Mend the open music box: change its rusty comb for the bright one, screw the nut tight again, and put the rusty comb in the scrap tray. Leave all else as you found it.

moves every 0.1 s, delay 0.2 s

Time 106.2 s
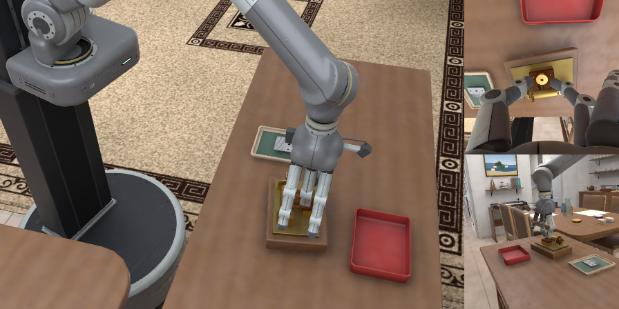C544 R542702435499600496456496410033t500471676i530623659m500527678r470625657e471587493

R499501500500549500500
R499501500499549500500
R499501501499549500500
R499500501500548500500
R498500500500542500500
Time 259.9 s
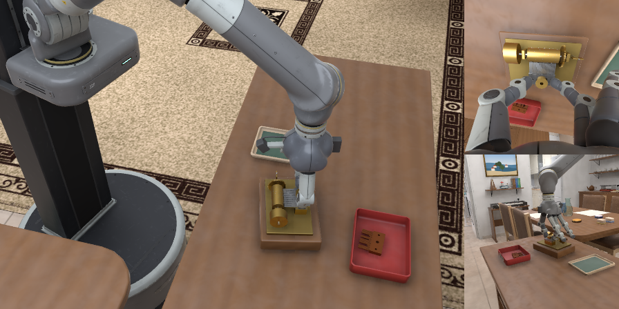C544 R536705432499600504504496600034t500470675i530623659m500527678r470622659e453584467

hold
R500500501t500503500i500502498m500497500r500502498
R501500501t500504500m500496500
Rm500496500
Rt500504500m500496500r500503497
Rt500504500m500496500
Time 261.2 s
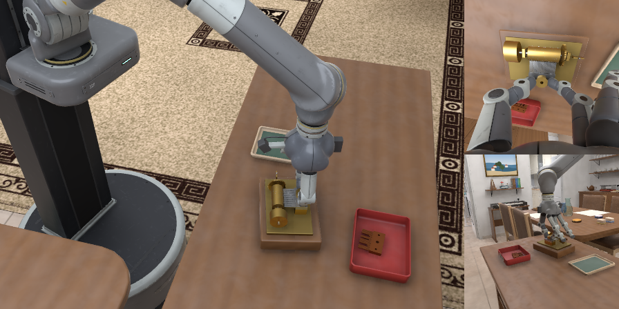C544 R537704432499600504503496600021t500477676i530622659m500521678r470621660e453584467

R498500501500505500500i500494505m500483494r500492506
R498500501500508500500i500495503r500495504
R498500501500510500500i500495503r500496503
R497500501500513500500t500510497i500497502r500496503
R497500501500516500500
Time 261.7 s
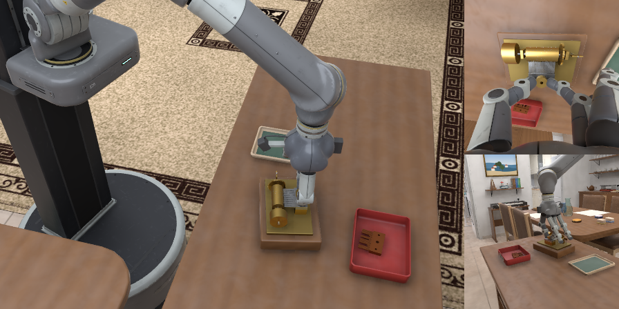C544 R537705432499600505513496599018t500478675i530609669m500519677r470611668e454584467

R497501501499516500500
R497501501500516500500
R497501501500517500500
R497501501500517500500
R497501502500516500500
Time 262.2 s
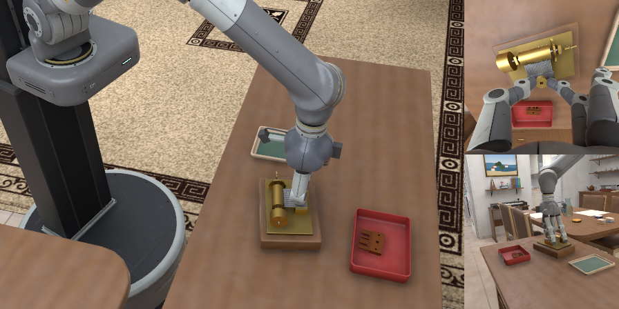C544 R536705432501600504538496592018t500478675i530605672m500519678r470608671e454583469

R497501502500516500500
R497501502500517500500
R498501502500517501500
R498501501500516501500
R498501501500516500500
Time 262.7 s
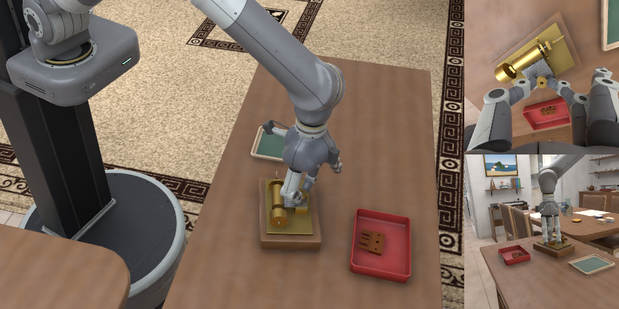C544 R536705432502600504568496573018t500479675i530606672m500520678r470607671e456583472

R498501502500517500500
R498501502500517500500
R498501502500516500500
R498501502500516500500
R498501502500516500500
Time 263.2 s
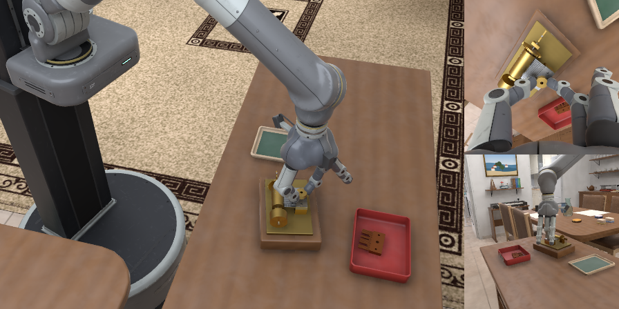C544 R535705433503600503586496551018t500479675i530606672m500519678r470607671e457583473

R498501502500516500500
R498501502500516500500
R498501502500517500500
R498501502500517500500
R498501502500516500500
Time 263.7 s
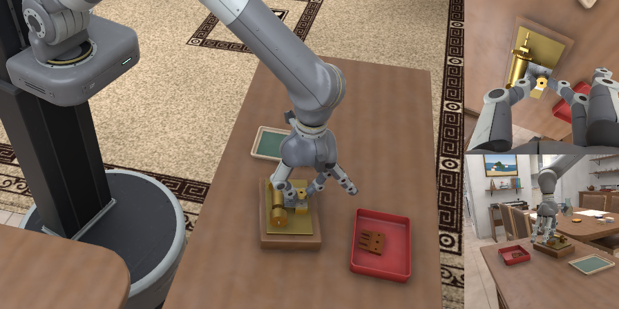C544 R535705433504600502598495519018t500479675i530606672m500520678r470607671e458582476

R498501502500516500500
R498501502500516500500
R499501502500514500500
R499501502500511501500
R499501502500508501500
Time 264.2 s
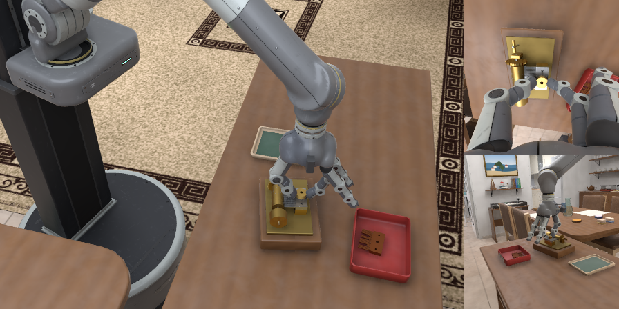C544 R535705434505600501599495488018t500479675i530606672m500520678r470607671e460582478

R499501502500506500500
hold
R499501502500501500500
hold
hold
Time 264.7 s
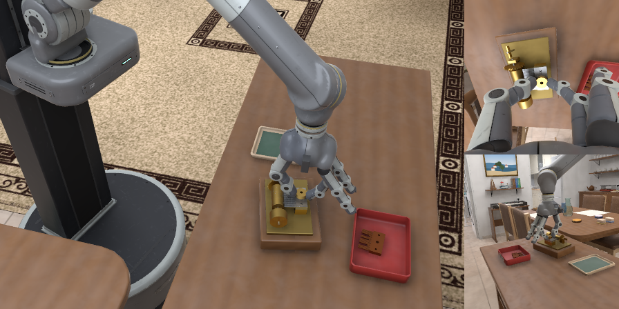C544 R535705434504600500597496476018t500479675i530606672m500519678r470607671e460582479

R499501502500502500500
R498501502500505500500
R499500502500508500500
R499500502500511500500
R499500502500514500500
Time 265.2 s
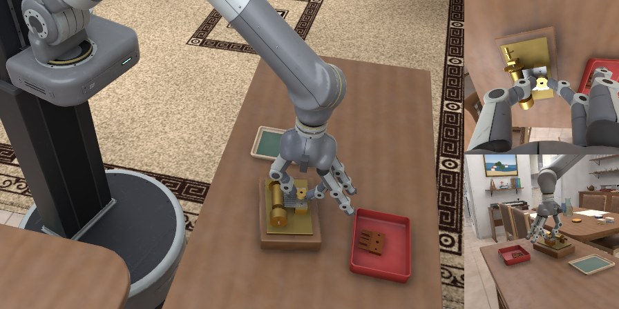C544 R535705434504600500595496469018t500478675i530606672m500519678r470607671e461582480

R499500502500516500500
R498500502500517500500
R498500502500517500500
R499501502500517500500
R499501502500517500500
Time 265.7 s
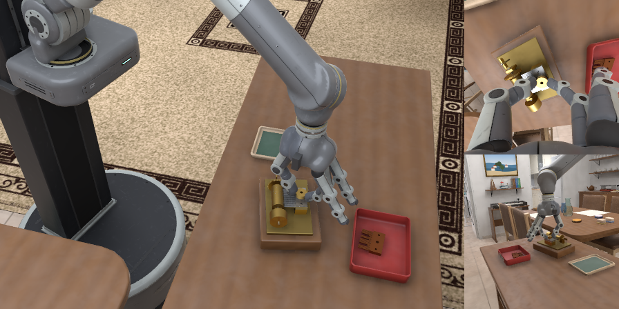C544 R535705435504600499582496442018t500479675i530606672m500520678r470607671e462582482

R498501502500517500500
R498501501500517500500
R498501501500517500500
R498501501500517500500
R499501501500517500500
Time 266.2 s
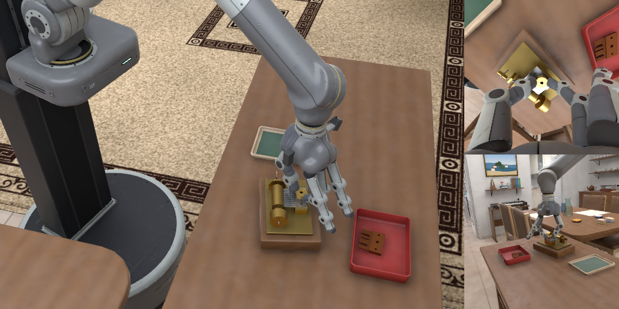C544 R535705435504600498561496421018t500479675i530606672m500520678r470607671e463582484

R499501501500517500500
R499501501500517500500
R499501501499517500500
R499501501499517500500
R499501501500517500500
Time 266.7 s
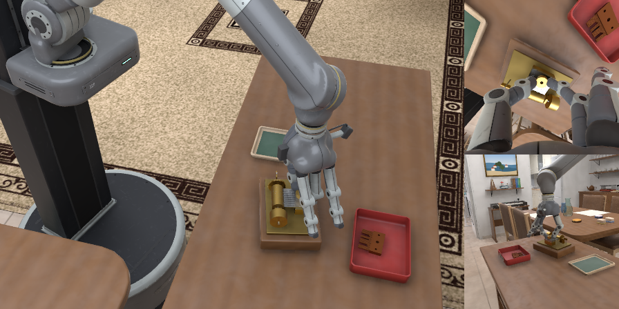C544 R536705436502600497529496404018t500479675i530606672m500520678r470607671e465583487

R499501501500517500500
R499501501500516500500
R499501501500514500500
R499501500499512500500
R499501500499509500500
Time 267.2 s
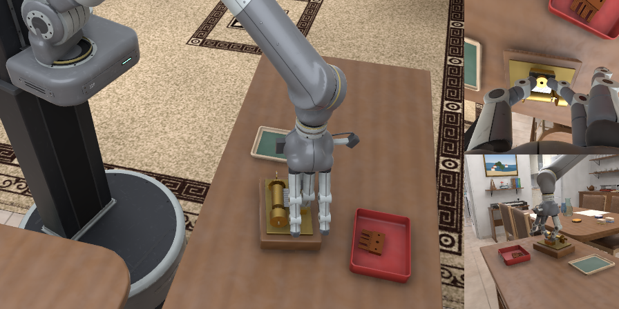C544 R536705436501600496501496400018t500478675i530606672m500519678r470607671e467583489

R499500500500506500500
R499500500500503500500
hold
hold
hold
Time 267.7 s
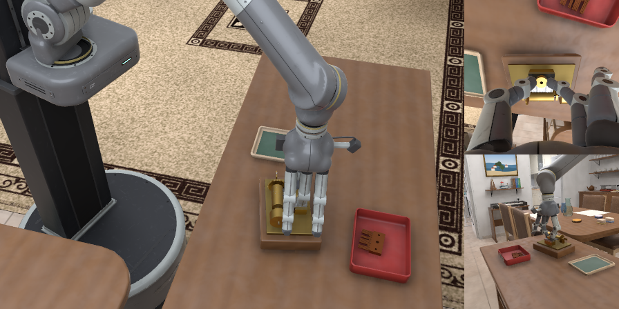C544 R537705436500600496488496401018t500478675i530606672m500519678r470607671e467584490

R499500501t500507497i500502499m500488495
R499499502t500503499i500501500m500496499
Rt500499500m500501500
Rt500498500m500502500
R499500501500495499500t500497500i500499500m500503500
R499501500500490499500t500496500m500503500
R498501500500484500500t500495500i500508495m500506500r500508494
R499501502500478500500i500512492m500504500r500507495
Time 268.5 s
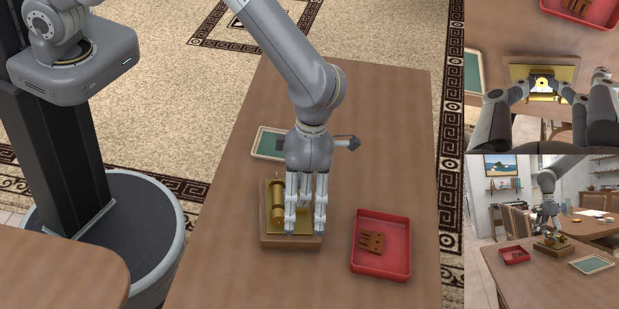C544 R537704436502600496496496400024t500475676i530602674m500523678r470607671e467583490

R499500502500472500500t500497500i500520486m500503500r500513490
R498500501500468500500i500512491
R499500500500466500500m500501500r500507494
R499500501500466500500i500505496r500505496
R499500501500466500500i500505496r500505496
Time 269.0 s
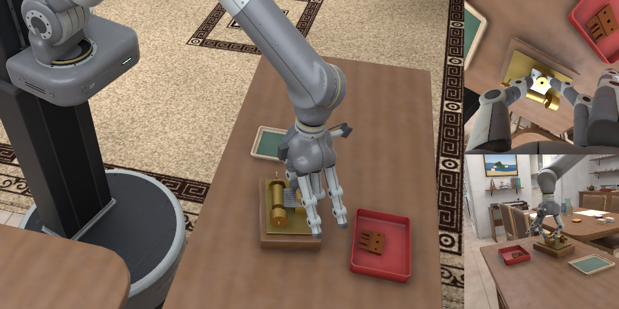C544 R536704435503600497549496413033t500471676i530616664m500527678r470619662e464582485

R499500501500466500500r500505496
R499500501500466500500i500505495r500505495
R499501501500466500500i500505496
R498500501500465500500
R498500501500466500500i500503497r500503497
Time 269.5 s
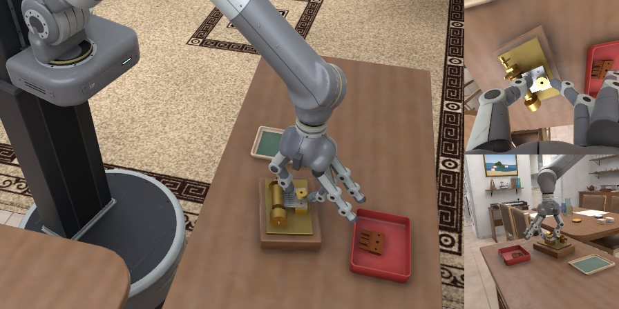C544 R535704435504600500590496456033t500471676i530621661m500527678r470622659e462582481

R499500501500466500500i500504496r500503497
R499501501500466500500r500503497
R499501501500466500500i500503497
R499500501500466500500r500503497
R498500501500466499500r500506494
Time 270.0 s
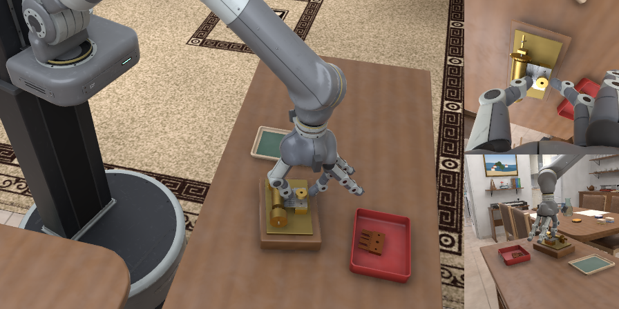C544 R535704433503600502598496522033t500471676i530621661m500527678r470619662e458582476

R499500501500465499500i500503497
R499500501500465500500
R499501501500466500500i500503497
R499501501500466500500i500503497
R498500501500467500500i500503497
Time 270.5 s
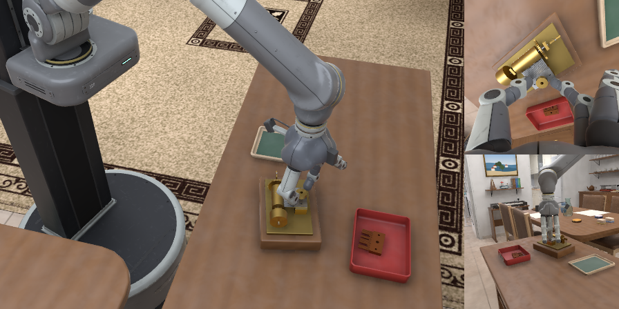C544 R536704432501600504557496582033t500471676i530618663m500527678r470619662e455583470

R499500502500471500500i500503497
R499501501500476500500
R499501501500482500500i500505496
R499500501500488500500i500506495
R499500501499494500500
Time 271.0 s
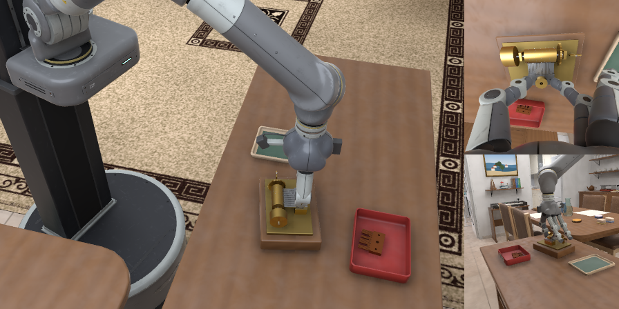C544 R536705432499600505511495599033t500471676i530615665m500527678r470619662e453584467

R499500501i500505496
Ri500505496
hold
Rt500504500i500503497m500496500
Rm500495500
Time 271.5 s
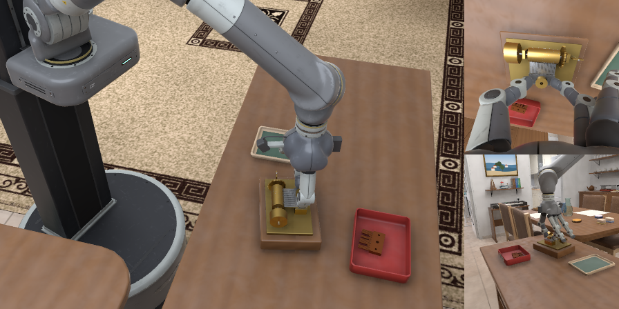C544 R536704432498600504503496600033t500471676i530622659m500527678r470619662e453584467

Rt500505500m500495500
R499500501t500504500i500503497m500495500
Rt500504500m500495500
Rt500504500m500495500
Rt500504500m500499500
Rt500503499i500503497m500494498r500505496
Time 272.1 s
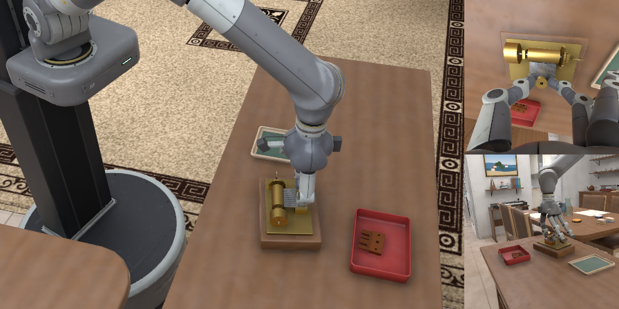C544 R536704432498600504503496600020t500477676i530621660m500521679r470619662e453584467

Rt500507497i500499500m500487495r500502499
Rt500510496i500495504m500481492r500497503
Ri500493505r500492506
Rt500511496i500494504m500482493r500492506
Ri500496503r500492506
Rr500492505
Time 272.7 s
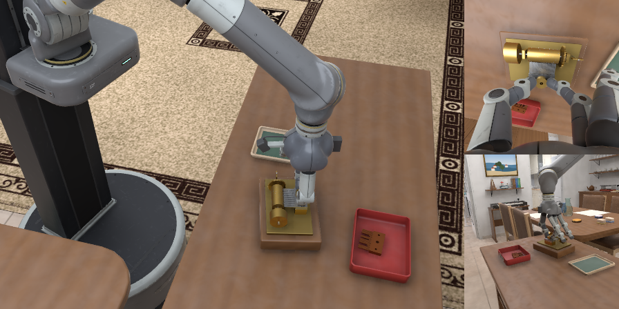C544 R536704432498600504504496600018t500478675i530613667m500519678r470617663e453584467

Ri500502499r500492505
hold
Rr500494503
hold
Rr500495503
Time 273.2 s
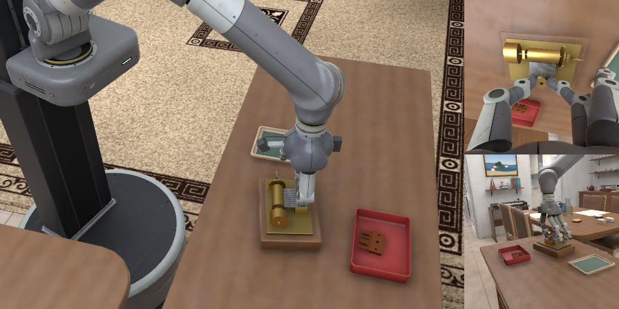C544 R536704432498600504504496600018t500478675i530608670m500519678r470606671e453584467

Ri500499500r500494503
R499500501500502499500
R499500501500505499500i500499500r500497501
R499500501500508500500i500495503r500498501
R499501501500510500500i500493504r500498501
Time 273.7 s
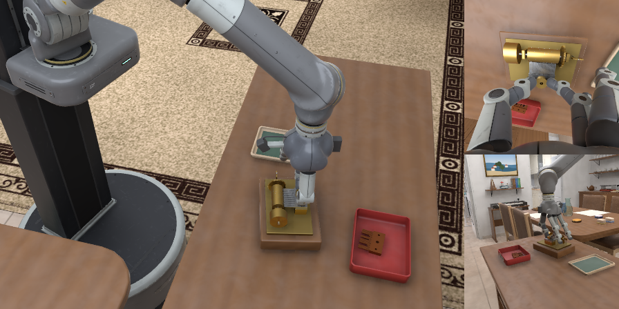C544 R536704432499600504505496600018t500478675i530607671m500519678r470598675e453584467

R499501501500513500500
R499500501500515500500
R499501501500516500500
R499501501500516500500i500498501
R499501501500516500500
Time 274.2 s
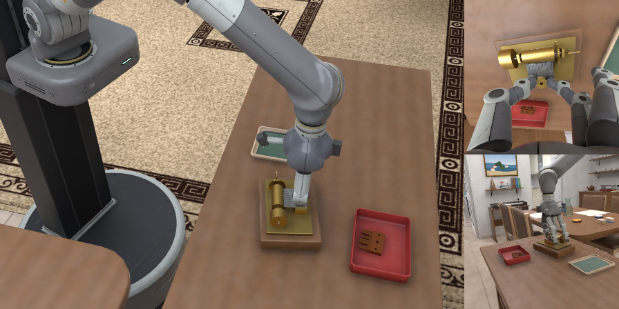C544 R536704432500600504529496596018t500478675i530600674m500519678r470595676e454583468

R499501501500517500500
R500501501500517500500
R500501501500516500500
R499501501500516500500
R500501500499516500500
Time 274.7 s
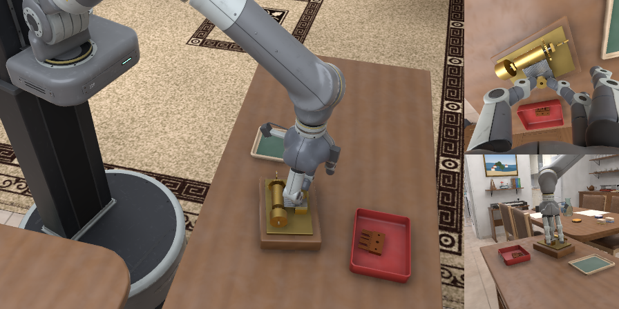C544 R536705432501600505558496581018t500478675i530599675m500519678r470595677e455583470

R500501500499516500500
R499501500500516500500
R499501500500516500500
R499501500500516500500
R499501500500516500500
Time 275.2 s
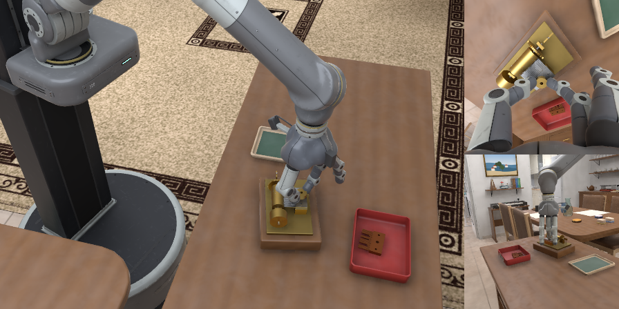C544 R535705433502600504581496559018t500478675i530599675m500519678r470595677e457583473

R500501500500516500500
R500501500499516500500
R499501501499516499500
R499501501500516499500
R499501500500516500500
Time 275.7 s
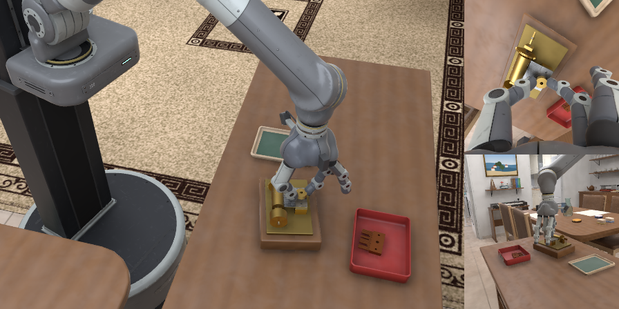C544 R535705433503600503594496534017t500478675i530599675m500519678r470595677e458583475

R499501500500516500500
R499501500500516500500
R499501500500516500500
R498501500500516500500
R498500500500514500500
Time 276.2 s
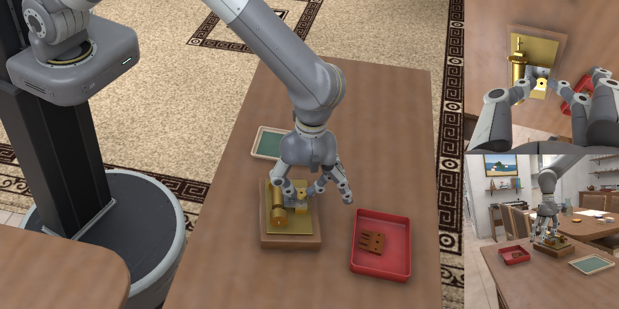C544 R535705434504600502600496500017t500478675i530599675m500519678r470595677e459582477

R498500500500511500500
R498501500499508500500
R498501501499506500500
R498500500500503500500
hold
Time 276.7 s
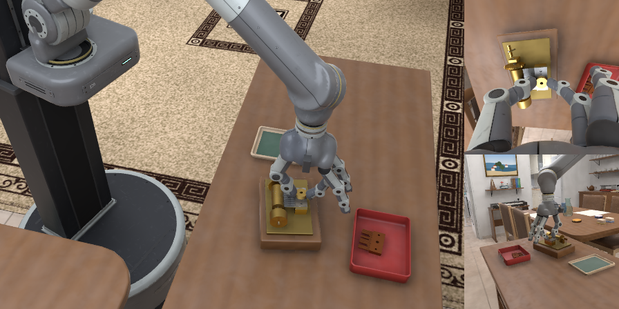C544 R535705434505600500597495478017t500478675i530599675m500519678r470595677e460582479

hold
R498501500500503500500
R498501500500506500500
R498501500500508500500
R499501500500510500500
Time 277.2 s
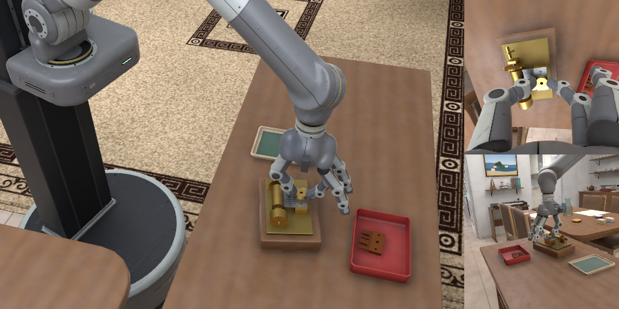C544 R535705434505600500597496474017t500478675i530599675m500519678r470595677e460582479

R499502500500513500500
R498502501500516500500
R498502501499517501500
R498502501500517501500
R498502501500517500500
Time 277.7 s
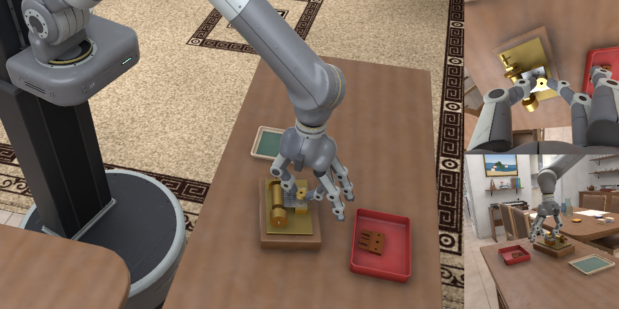C544 R535705435505600499587496450017t500478675i530599675m500519678r470595677e462582481

R497502501500517500500
R497501501500517500500
R498501501500517500500
R498501501500517500500
R498502501500517500500
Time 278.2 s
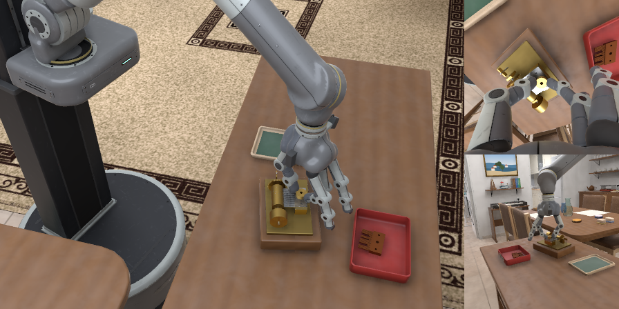C544 R535705435504600498566496425017t500478675i530599675m500519678r470595677e463582484

R498501501500517500500
R498501501500517500500
R498501501500517500500
R498501501500516500500
R498502501500516500500
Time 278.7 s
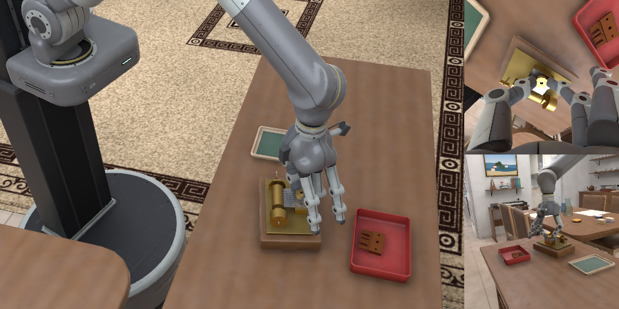C544 R536705436503600497538496408017t500478675i530599675m500519678r470595677e465583486

R499502501500517500500
R499502501499517500500
R498502501499516500500
R498501501500514500500
R498501501500512500500
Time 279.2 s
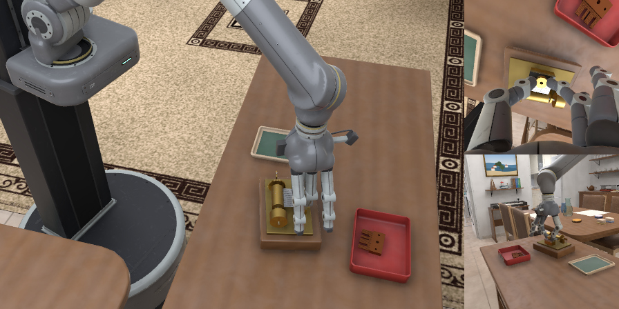C544 R537705436502600496507496400017t500478675i530599675m500519678r470595677e466583489

R499501501500509500500
R499501501500506500500
R499501501500503500500
hold
hold
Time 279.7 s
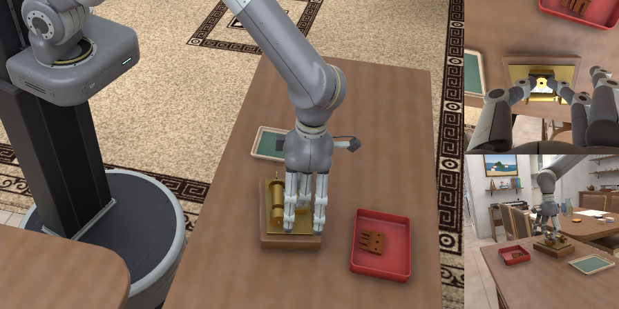C544 R537705436501600496489496401017t500478675i530599675m500519678r470595677e467584490

R498500501t500506498m500491497
Rt500499500m500499500
Rt500498500m500501500
R498500502t500497500m500503500
R498500502500496500500t500497500m500504500
R499500502500490500500t500495500i500507496m500506500r500508496
R499500501500483500500i500515491m500505500r500517491
R499501501500478500500i500520487r500521487
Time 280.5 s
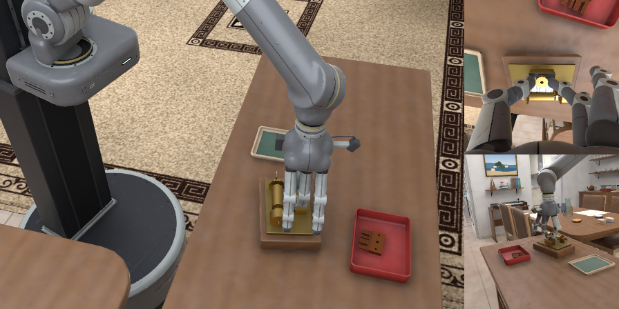C544 R537704436501600496491496400024t500475675i530599675m500523678r470595677e467583490

R499501501499473500500t500498500i500518487r500519487
R499500501500468500500r500513489
R499500501500466500500i500507494r500509492
R499500500500465500500r500505495
R499500501500465500500r500504497
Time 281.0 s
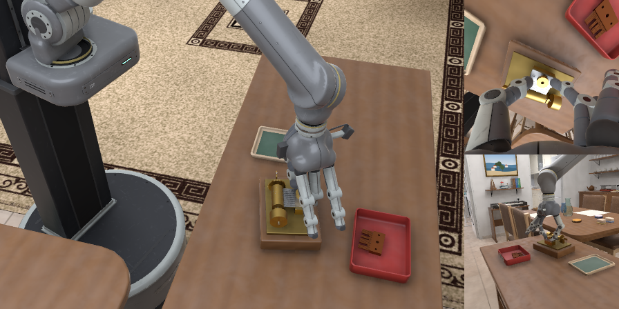C544 R536705436503600497537496407033t500471676i530620661m500527678r470619662e465582487

R499500501500466500500i500501499
R498500501500466500500i500501499
R498501501500466500500
R499501501500466500500
R499501501500466500500
